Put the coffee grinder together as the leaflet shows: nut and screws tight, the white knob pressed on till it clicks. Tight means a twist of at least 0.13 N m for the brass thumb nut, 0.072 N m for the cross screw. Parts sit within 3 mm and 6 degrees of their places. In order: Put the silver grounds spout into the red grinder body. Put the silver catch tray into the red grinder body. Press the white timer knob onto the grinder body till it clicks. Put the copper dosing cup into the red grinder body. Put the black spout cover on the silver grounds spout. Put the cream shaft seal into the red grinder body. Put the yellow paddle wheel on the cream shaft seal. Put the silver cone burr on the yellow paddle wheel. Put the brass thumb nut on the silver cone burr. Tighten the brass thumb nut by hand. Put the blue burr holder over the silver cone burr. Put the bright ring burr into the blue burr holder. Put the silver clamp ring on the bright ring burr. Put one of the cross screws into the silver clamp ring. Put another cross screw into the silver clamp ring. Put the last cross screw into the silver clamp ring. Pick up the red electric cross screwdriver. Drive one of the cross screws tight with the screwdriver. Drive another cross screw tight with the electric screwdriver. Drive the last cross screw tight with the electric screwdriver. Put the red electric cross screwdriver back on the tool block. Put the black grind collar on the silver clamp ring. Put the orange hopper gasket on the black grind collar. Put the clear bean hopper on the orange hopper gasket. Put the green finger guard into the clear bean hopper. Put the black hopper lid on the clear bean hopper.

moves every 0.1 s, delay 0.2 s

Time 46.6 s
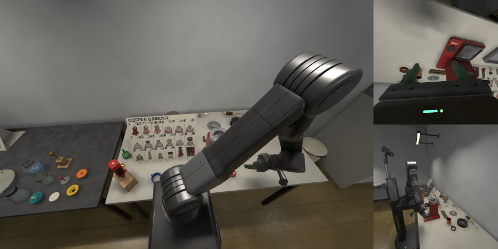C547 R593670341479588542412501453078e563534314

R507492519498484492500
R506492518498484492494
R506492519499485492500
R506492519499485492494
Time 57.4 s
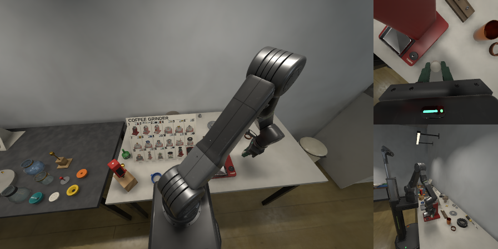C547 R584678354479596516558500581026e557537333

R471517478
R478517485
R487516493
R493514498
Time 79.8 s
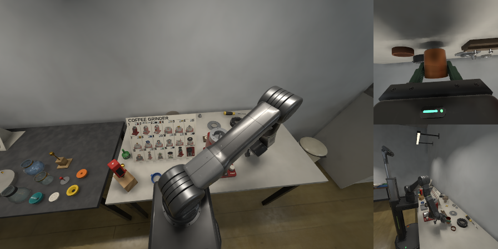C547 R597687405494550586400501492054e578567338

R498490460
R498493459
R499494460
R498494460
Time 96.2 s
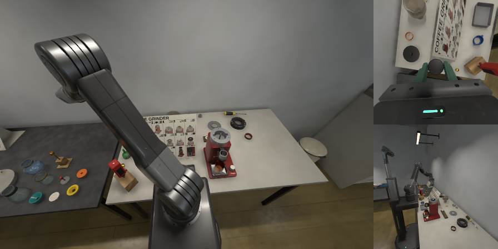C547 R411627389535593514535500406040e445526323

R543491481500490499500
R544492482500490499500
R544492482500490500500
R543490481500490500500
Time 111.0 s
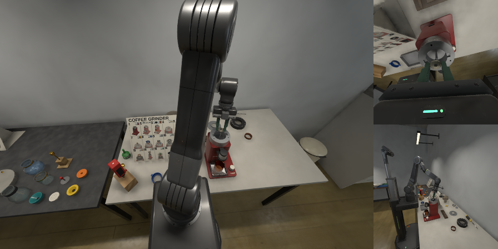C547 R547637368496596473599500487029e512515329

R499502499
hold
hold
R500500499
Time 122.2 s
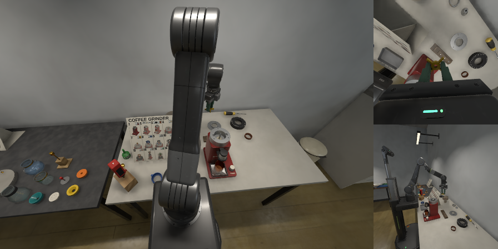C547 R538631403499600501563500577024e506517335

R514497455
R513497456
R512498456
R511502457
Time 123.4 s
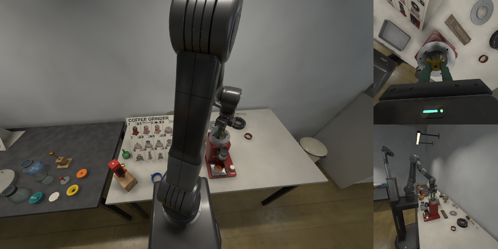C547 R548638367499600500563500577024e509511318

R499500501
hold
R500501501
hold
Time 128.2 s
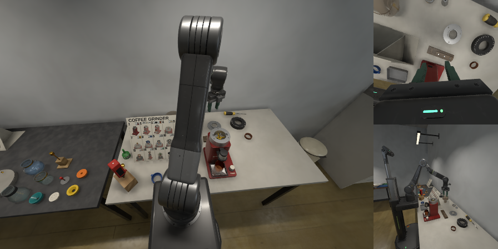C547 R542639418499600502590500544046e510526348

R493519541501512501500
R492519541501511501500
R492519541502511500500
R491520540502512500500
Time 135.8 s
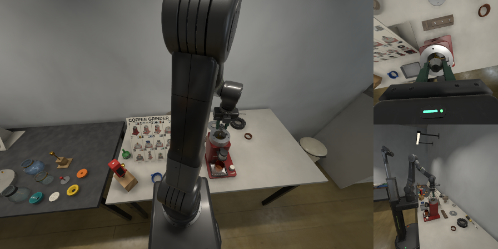C547 R548634369500600506600500495034e508509314

R500507499
hold
hold
hold
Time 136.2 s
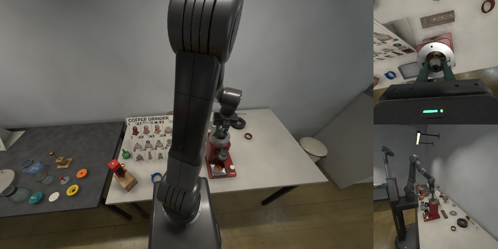C547 R548638368500600506600500495034e509510317

R500500499
R500501498
R499501498
R499501498
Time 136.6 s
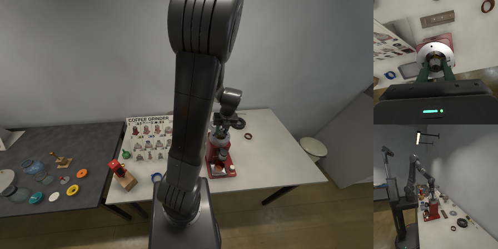C547 R548639367500600506600500495034e509510317

R499501499
hold
R499500499
hold
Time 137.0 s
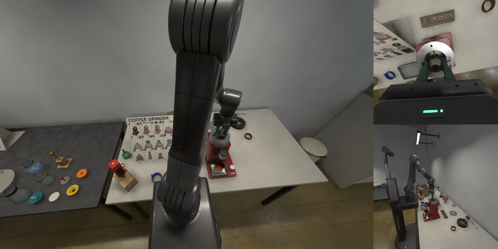C547 R548639367500600506600500494034e509510317

hold
hold
R499501500
R499502500
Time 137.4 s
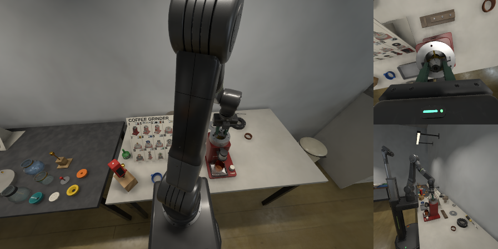C547 R548639367500600506600500495034e509510317

R499502499
R499501499
R499501499
R499502499
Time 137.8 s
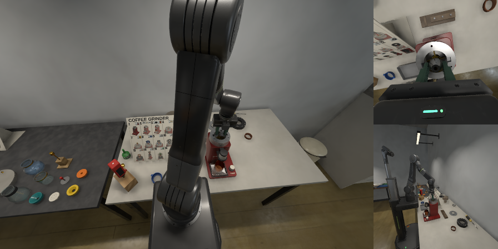C547 R548640367500600505600500494034e509511318

R499503499
R499504499
R499505499
R499506499
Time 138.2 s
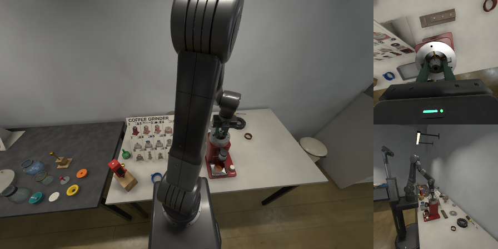C547 R548642367500600506600500494034e510511319

R499507499
R499507499
R499507499
R499506500
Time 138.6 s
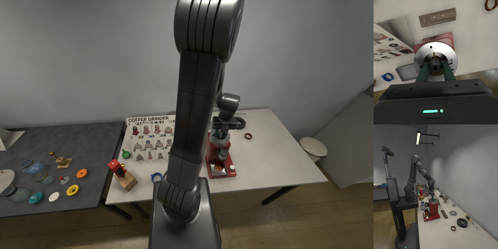C547 R548645367500600506600500495034e511512322

R500505500
R500504499
R499502499
R499501499
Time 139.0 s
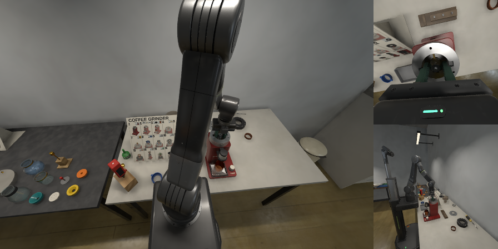C547 R548648367500600505600500495034e512513324

hold
hold
R500500500500500500505
hold
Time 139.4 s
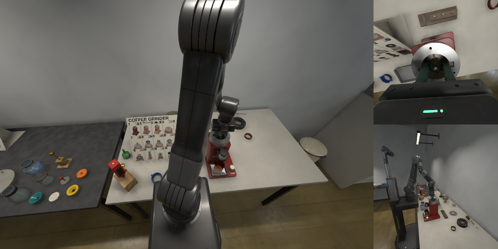C547 R548648367500600506600500495034e512513325

hold
R499500499
hold
hold
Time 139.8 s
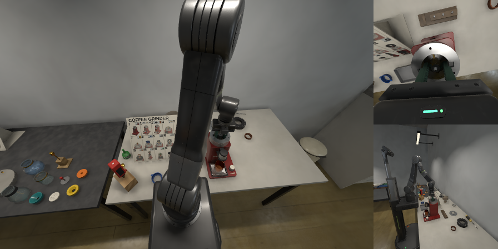C547 R548649367500600505600500495039e512514325

hold
hold
hold
hold
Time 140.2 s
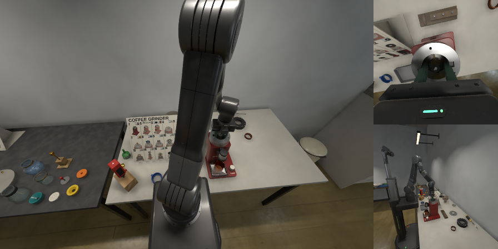C547 R548649367500600505600500495039e512514325

hold
hold
R500487499
R499472498500500500497
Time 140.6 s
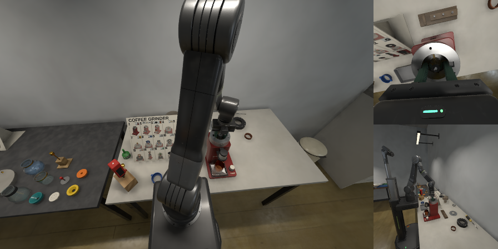C547 R548649367500600505600500495039e512514325

R494461496500501500507
R487458496
R473467494499502500500
R460479492497503500500
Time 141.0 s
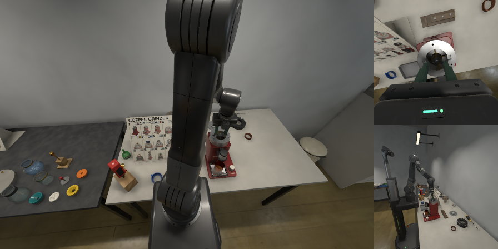C547 R545633366500600506600500493039e506508311

R454487491497503501500
R452490491497504501500
R451493491498505501500
R451495493499505501500
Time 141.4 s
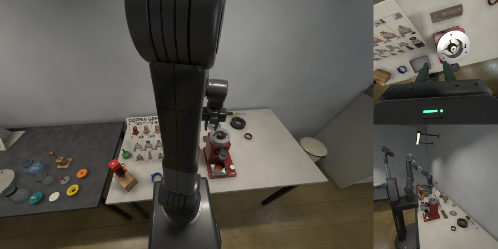C547 R526626363501600502599499488036e498506298

R451498495499506501503
R450501496500507501500
R449502497500507501495
R449502496500507501500
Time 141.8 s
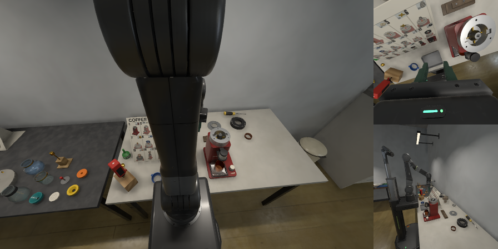C547 R505625360501600501598499479039e496505291

R450502497500507501500
R451501498500507501505
R450501497500507501500
R450502496500507502500
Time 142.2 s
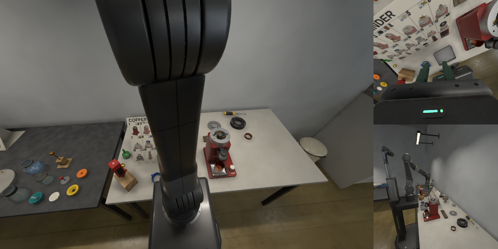C547 R483625359501600501595499469034e495505291

R450502496500507502500
R450502497500507501500
R450501496500507501500
R451502495499507501500
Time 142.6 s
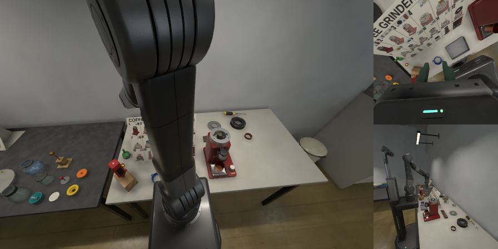C547 R461626358501600501591500459034e490506295

R453502495499507501500
R453503495500508501500
R451502495500508501500
R449502496500507501500
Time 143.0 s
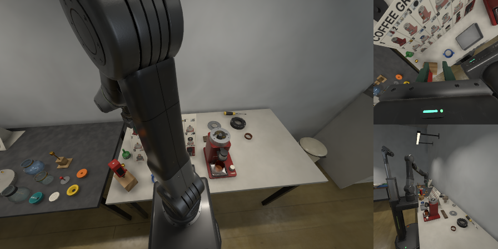C547 R440627355501600501586499449034e482507299

R450505496500507501500
R453510496500506501500
R458522496500505501500
R464533496500504501500
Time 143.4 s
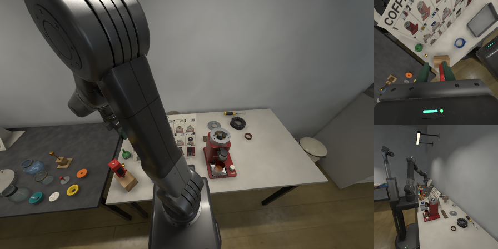C547 R419629353501600501580500440034e469510304

R469538497500503501500
R473539498500502501500
R478542499500502501500
R484546499
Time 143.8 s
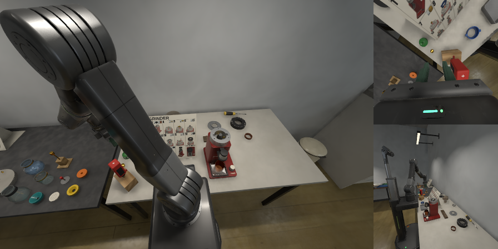C547 R404645352501600501577500436034e451518310

R492548499
R498548500
R502548501
R502547500
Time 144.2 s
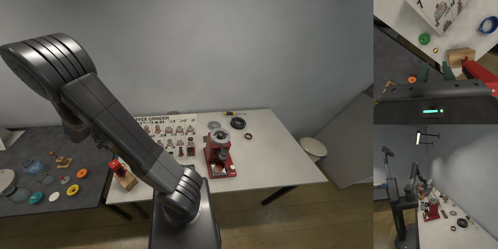C547 R400666352501600501576500435034e436529316

R502541499
R501532499
R500524500
R500517500
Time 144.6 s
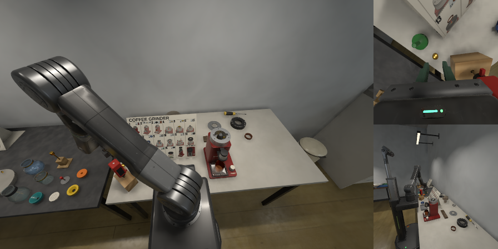C547 R400684352501600501576500435034e424541322

R500509499
hold
hold
hold
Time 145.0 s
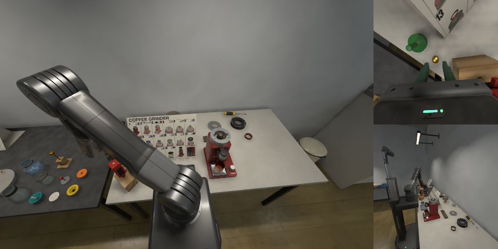C547 R400689352500600501576500435034e421545323

R501499500
hold
R502499501
hold
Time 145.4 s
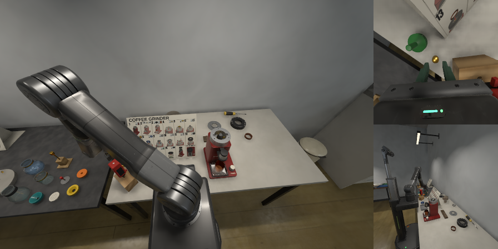C547 R400689352500600501576500435034e421545323

hold
hold
R501505499
R500512499
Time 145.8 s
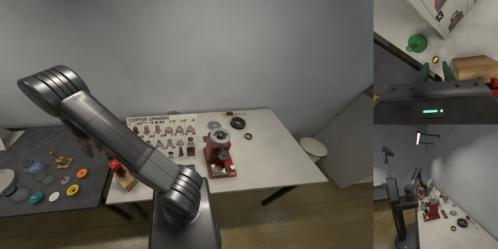C547 R400689352500600501576500435034e422545323

R500517499
R500519499
R500517499
R501514500
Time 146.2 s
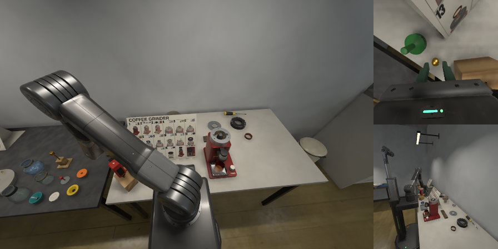C547 R400696352500600501576500435034e418550325

R501510500
R500507500
R500503500
hold
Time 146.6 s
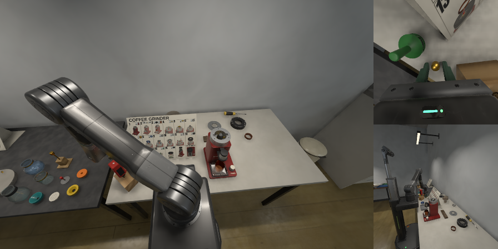C547 R399701352500600501576500435034e415555326

hold
R501500498500500500494
hold
hold
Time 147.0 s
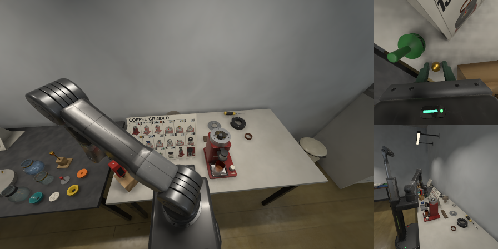C547 R399701352500600501576500435034e415555326

R500499499500500500487
hold
hold
R501499500
